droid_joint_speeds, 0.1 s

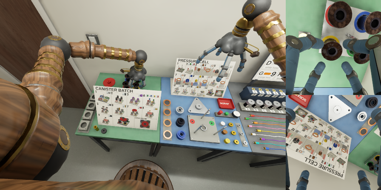R joints 35 74 -63 90 72 -116 -43, 751 -215 1236, 0 0 -100, 0 100 0, 195, tips 0 -110 179, 109 0 179, 0 109 179, -109 0 179. L joints 43 83 -112 95 71 -75 -54, 709 275 955, 8 17 -98, 38 91 19, 63, tips 0 41 179, 42 0 179, 0 -41 179, -41 1 179. Torso joints 482. Base. Camera 108 23 1715, 54 18 -82, 31 -95 0

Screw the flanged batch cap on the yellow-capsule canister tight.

[0.00, 0.02, 0.01, -0.01, 0.01, -0.01, 0.00, 0.00, 0.000, 0.000, 0.000, 0.000, 0.000, 0.000, 0.000, 0.000, 0.000, 0.000, 0.000, 0.000, 0.20, 0.00, 0.23, -0.08, 0.48, 0.05, -0.46, 0.78, 0.000, -0.039, -0.005, -0.047, 0.000, -0.002, 0.000, 0.034, 0.000, 0.050, -0.004, 0.002, -0.013, 0.000, 0.000, 0.00]
